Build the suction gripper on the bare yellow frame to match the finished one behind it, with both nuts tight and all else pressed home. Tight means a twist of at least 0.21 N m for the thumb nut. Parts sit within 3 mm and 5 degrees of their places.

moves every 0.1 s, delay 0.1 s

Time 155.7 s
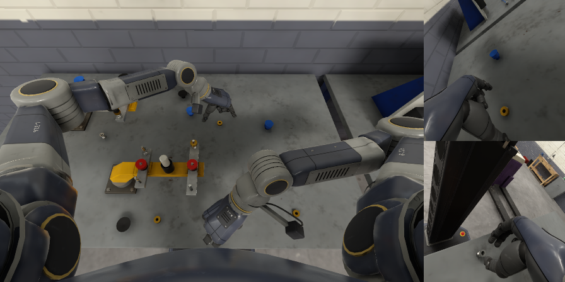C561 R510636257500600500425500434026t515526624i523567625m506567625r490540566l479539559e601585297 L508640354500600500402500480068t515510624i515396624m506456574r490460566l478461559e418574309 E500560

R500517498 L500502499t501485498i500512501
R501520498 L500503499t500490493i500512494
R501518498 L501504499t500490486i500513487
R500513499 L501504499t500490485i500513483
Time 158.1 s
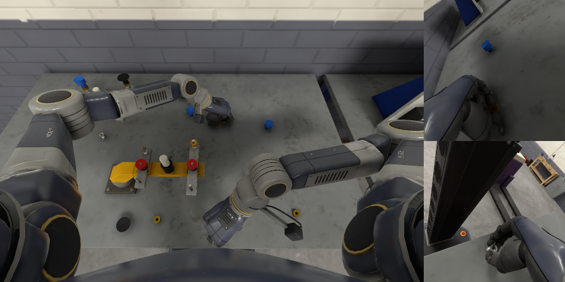C561 R510637257500600500424500434008t516535624i524560625m506556625r490541559l479541554e602586296 L508651354500600500402500481008t517472606i519441607m506456572r490460563l479461557e421580308 E500560

R499494499 L500498499m500500497l500500498
R500497499t500507498m500496498 L500497499m500500497r500500497l500500498
Rr500501499 L500494499m500500497r500500497l500500498
Rl500501499 L500491499
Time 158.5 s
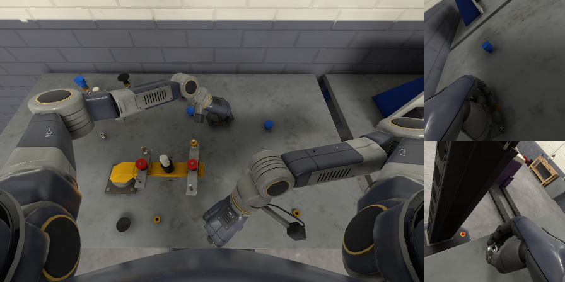C561 R510635257500600500425500434008t516535624i524560625m506556625r490542558l478541552e602585297 L508650354500600500402500481006t518470607i518441608m506456567r490460560l479460554e421580309 E500560

Rt499507498 L500488499m500500497r500499497l500499498
Ri499496498 L500484499e498490502
Rr500501499 L500483499e499488503
L500484499i501506497m500499498r500499499l500499498
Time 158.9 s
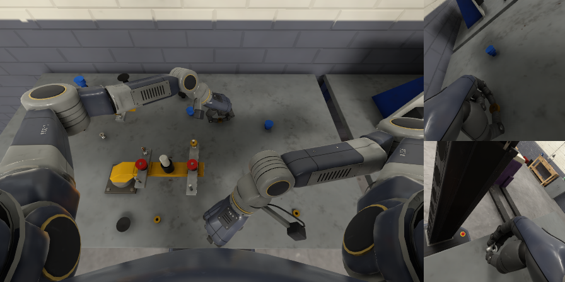C561 R510635257500600500425500434008t515535624i523559625m506556625r490543557l478542551e602585297 L509644354500600500402500480006t518470607i518441608m506456565r490459557l478459552e420576309 E500560

Rt500508498 L500487499
L499491499
L499495499r499498499
hold
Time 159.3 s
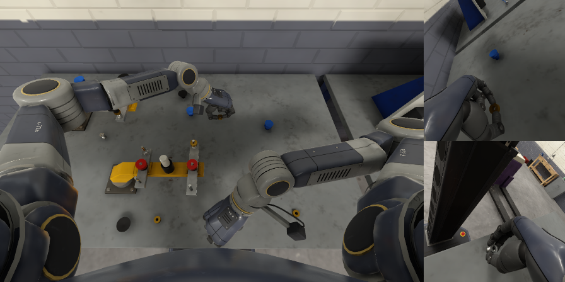C561 R510635257500600500424500434008t515535624i523559625m506556625r490543556l478542551e602585297 L508640354500600500402500480007t518470607i519441608m506455563r490458556l478458551e419574310 E500560

hold
hold
R499488500500502501500 L499487498
R498474501500505501500 L496473495
R496462502500508500500 L489464489e485480497
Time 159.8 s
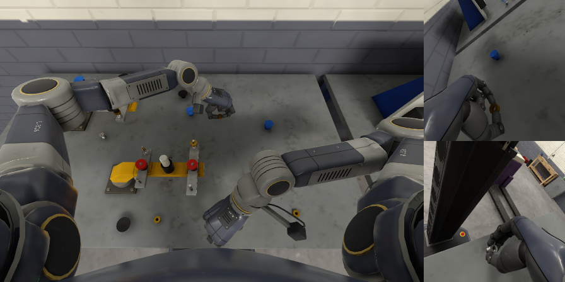C561 R510631257499600500423499436007t515535624i523559625m506556625r490543556l478542551e602583297 L508636354500600500402500480007t518470607i519441608m506455563r490457556l478458551e417571309 E500560

R492456505500509500500e493484514 L480462483e474478492
R487456513499509501500e489482516 L471467477e469481483
R481461520499509501500e485482518 L465475473e464486478
R475470528499510501500 L463483470499501499500e463491473
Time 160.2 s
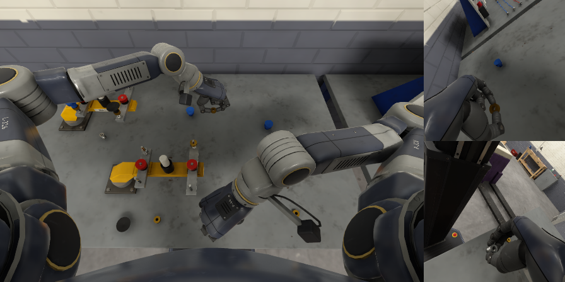C560 R506613262498600499415498447007t515535624i523559625m506556625r490543556l478542551e598576304 L498622346500600501402500480007t518470607i519441608m506455563r490457556l478458551e404563302 E500560

R470479533499510501500 L462487469e464494469
R470487534500510501500 L461488469e465495465
R473492530500509501500 L461488469500500500500
R480499521500506501500 L462489468
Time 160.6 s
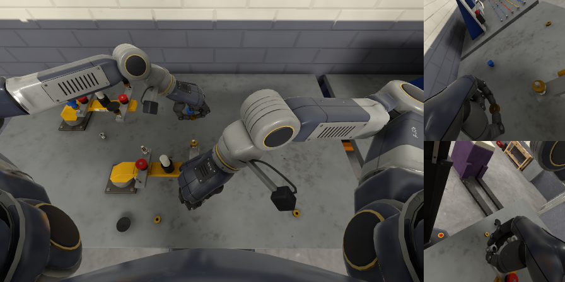C561 R494605276497600499409496460007t515535624i523559625m506556625r490543556l478542551e589572310 L482615333501600501402501481007t518470607i519441608m506455563r490457556l478458551e389560286 E500560

R488506513500504500500 L463489468e473498456
R495506505 L464489468e476499453
R500502501 L464489468e479499450
L465490469e483502449
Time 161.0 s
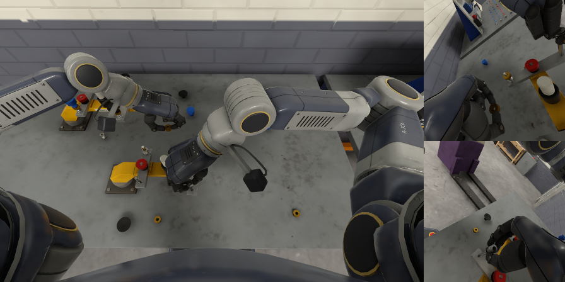C560 R489607281497600498407496464007t515535624i523559625m506556625r490543556l478542551e587573311 L466612319501600501402501481007t518470607i519441608m506455563r490457556l478458551e378560265 E500560

L467492472e489504453
L476499480e493504464
L487506488e497505480
R501500499 L495506495e499503493
